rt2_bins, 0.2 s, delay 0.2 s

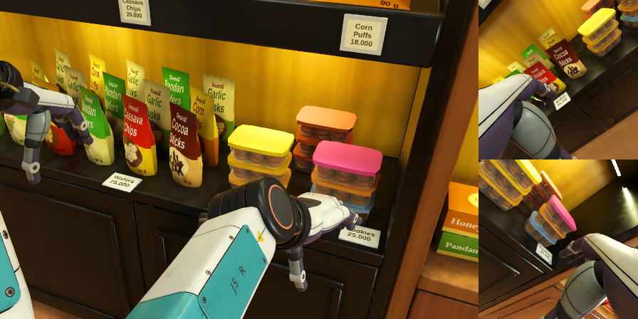R 360 -438 694, 21 -26 -94, 95 -17 26, 93, tips 15 -10 122, 21 103 119, 4 105 122, -13 105 119, -28 102 98. L 309 -43 793, 0 0 -100, -100 0 0, 93, tips 15 10 122, 21 -103 119, 4 -105 123, -13 -106 119, -28 -102 98. Camera -123 -501 1151, 79 31 -54, 37 -93 1

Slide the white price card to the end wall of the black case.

1 128 128 128 128 128 128 0 128 128 128 128 128 128 128 128 128 128 128 128 128 128 128 128 128 128 128 128 128 0 128 128 128 128 128 128 128 128 128 128 128 128 128 128 128
